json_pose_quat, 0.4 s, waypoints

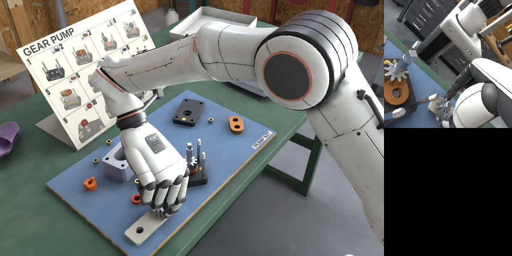R 561 12 46, 2 21 -98, -100 9 0, 14, tips 22 41 176, 21 90 178, 9 63 91, -14 58 81, -31 58 74. Base. Camera 199 396 708, 44 -62 -64, -82 -58 0
{"arm": {"position": [0.561, 0.012, 0.046], "rotation": [0.077, -0.670, 0.735, 0.070], "gripper": 0.014, "thumb": [0.022, 0.041, 0.176], "index": [0.021, 0.090, 0.178], "middle": [0.009, 0.063, 0.091], "ring": [-0.014, 0.058, 0.081], "little": [-0.031, 0.058, 0.074]}, "base": [0.000, 0.000, 0.000]}

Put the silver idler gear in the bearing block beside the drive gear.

{"arm": {"position": [0.561, 0.012, 0.054], "gripper": 0.000, "thumb": [0.023, 0.057, 0.172], "index": [0.024, 0.073, 0.173], "middle": [0.009, 0.063, 0.090], "ring": [-0.015, 0.061, 0.079], "little": [-0.031, 0.060, 0.072]}}
